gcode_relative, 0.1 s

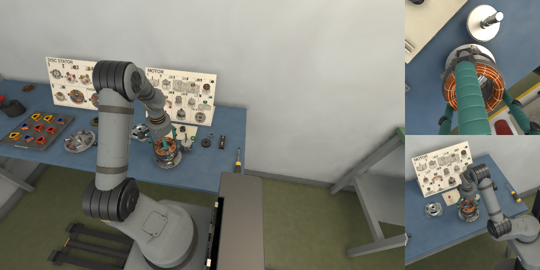R 231 -406 91, -1 -1 -100, -100 -1 1, 113. Base. Camera -45 91 815, 12 -64 -76, -98 -18 0

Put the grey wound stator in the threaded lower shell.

G91 G1 X0.4 Y-0.1 Z-5.0 A0.0 B0.0 C0.0 S80.1
